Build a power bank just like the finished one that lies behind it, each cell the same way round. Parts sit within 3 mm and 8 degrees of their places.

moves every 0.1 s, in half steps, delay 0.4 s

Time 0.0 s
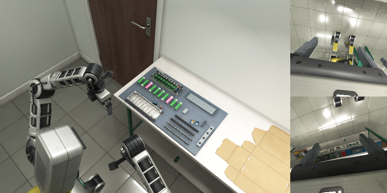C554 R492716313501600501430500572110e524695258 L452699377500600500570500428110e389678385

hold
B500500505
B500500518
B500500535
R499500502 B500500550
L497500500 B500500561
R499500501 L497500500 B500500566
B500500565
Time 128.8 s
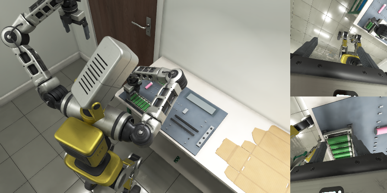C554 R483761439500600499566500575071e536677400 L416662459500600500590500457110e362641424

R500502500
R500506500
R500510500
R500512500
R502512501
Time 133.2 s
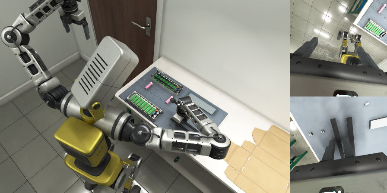C554 R552767393500600500566500575024e572690327 L416662459500600500590500457110e362641424

hold
R500500500500500500495
hold
R500500500500500500496
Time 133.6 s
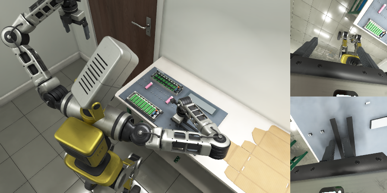C554 R552767392500600500567500574018e572690327 L416662459500600500590500457110e362641424

hold
R498500499500500500497
hold
R498500499499500502497
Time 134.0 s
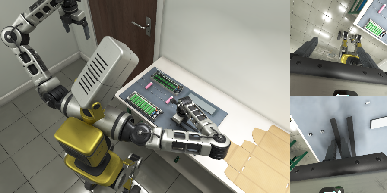C554 R552767393501600500567500574012e572690326 L416662459500600500590500457110e362641424

R498500499499500502497
R498500499500500500497
R498500499500500500497
R498500499500500500497
R498500499500500500497
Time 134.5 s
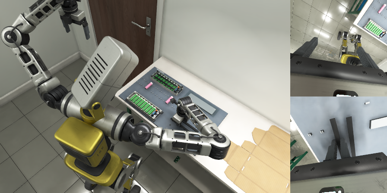C554 R552767393500600500567500575011e572690327 L417662459500600500590500457110e362641424

R498500499499500502497
R498500499499500502497
R498500499500500500504
hold
hold
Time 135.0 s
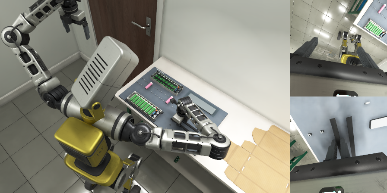C554 R552767393500600500567500575011e572690326 L417662459500600500590500457110e362641424

R497480500
R492458501
R472444517
R446446532
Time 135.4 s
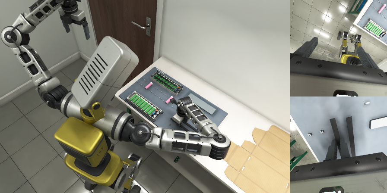C554 R552767393501600500567499575011e572690326 L417662459500600500590500457110e362641424

R427468545
R416490549
R410502550
R409502549e483480607
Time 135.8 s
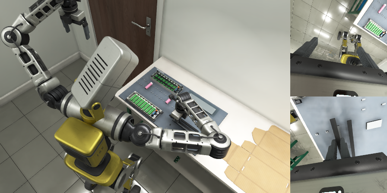C554 R546757396501600500567500575011e573687330 L417662458500600500590500457110e362641424

R409500549e473480607
R411500549e466486602
R413500550e460494597
R413502550e448494596
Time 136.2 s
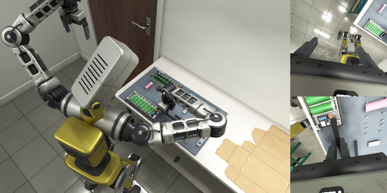C554 R527756407501600500567500575011e571683353 L417662459500600500590500457110e362641424

R413504550
R416504549
R428510543
R446520532
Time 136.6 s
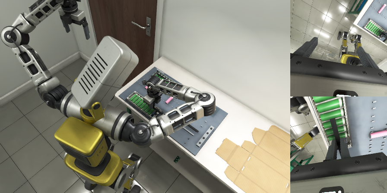C554 R508756418501600499567500575011e562680375 L417662459500600500590500457110e363641424

R470528517
R489530504
R498518499
R501506498
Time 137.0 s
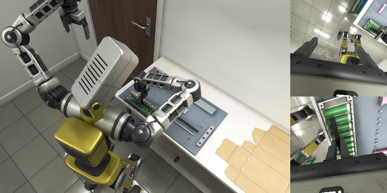C554 R492759427501600499567500575011e550682390 L416662459500600500590500457110e363641424

hold
hold
R500502500
R499506502
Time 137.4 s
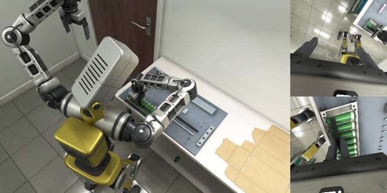C554 R491763427501600500567500575011e549684392 L416662459500600500590500457110e363641424

R499508502
R499508502
hold
hold
hold
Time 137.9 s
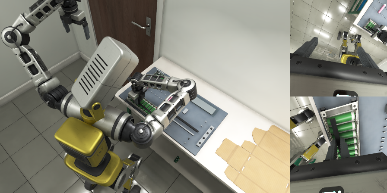C554 R490764427500600500567500575011e549685392 L416662459500600500590500457110e363641424

R502500501500500500514
R500500500500500500508
R500500500
hold
R503490500
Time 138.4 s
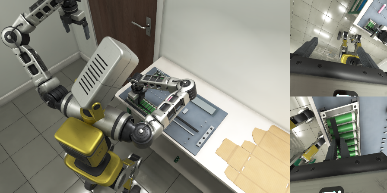C554 R490764428501600500567500575019e549685392 L416662459500600500590500457110e363641424

R510470497
R530462487
R560470473e544476448
R582482464500500500504
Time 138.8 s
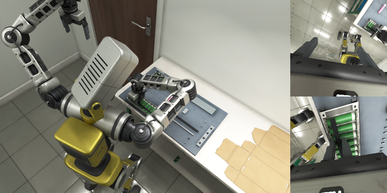C554 R491764428501600500567500575019e549685392 L416662459500600500590500457110e363641424

R590494460
R592500461498500499497
R593502462
R594502461
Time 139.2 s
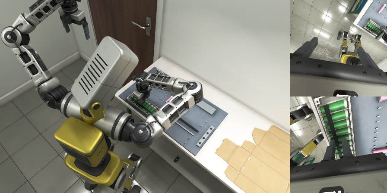C554 R502757423500600500567500575024e558681381 L416662459500600500590500457110e363641424

R594502458e535504404
R596502459
R596500462
R596500465500500500505
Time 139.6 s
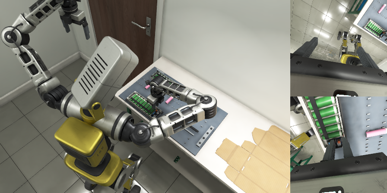C554 R522757414501600500567500575021e568683362 L416662459500600500590500457110e362641424

R595502463
R584508465498500499500
R570518470
R546526479
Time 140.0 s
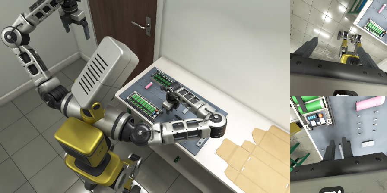C554 R543757405500600500566500575022e573685341 L416662459500600500590500457110e363641424

R522532491
R507526498
R500512500500500500503
hold
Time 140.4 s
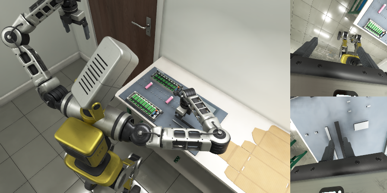C554 R558761399500600500566500575026e573689330 L417662459500600500590500457110e363641424

R499500502500500500494
hold
hold
hold
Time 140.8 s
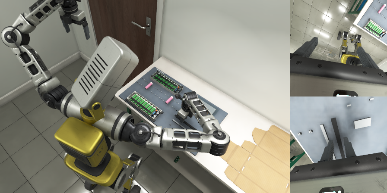C554 R558764398500600499566500575029e573690330 L416662459500600500590500457110e363641424

hold
R501508498
R501516498
R501516498e500496507
R498510499
R499504502
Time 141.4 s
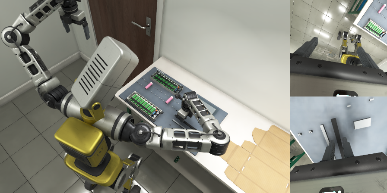C554 R558765398500600499566500575023e573690330 L416662459500600500590500457110e363641424

hold
hold
R500500500500500500495
hold
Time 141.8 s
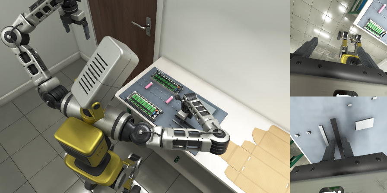C554 R558767398500600499566500575023e573690331 L416662459500600500590500457110e362641424

R500500500500500500495
hold
R501500498500500500496
hold
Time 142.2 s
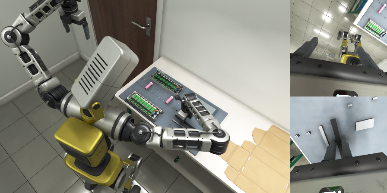C554 R558767398500600499566500575018e573690331 L416662459500600500590500457110e362641424

R500500500
hold
R500500500500500500504
hold
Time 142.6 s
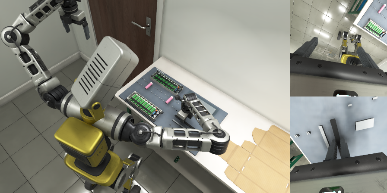C554 R558767398500600499566500575011e573690331 L416662459500600500590500457110e362641424

hold
R496478502
R491454506
R468444519
R445448534
R426468545
R415490551e494474585
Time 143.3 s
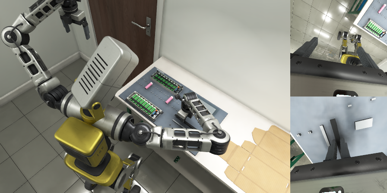C554 R558763399500600500566500575011e573689330 L417662459500600500590500457110e362641424

R409500552
R407500551
R406498549
R409496549
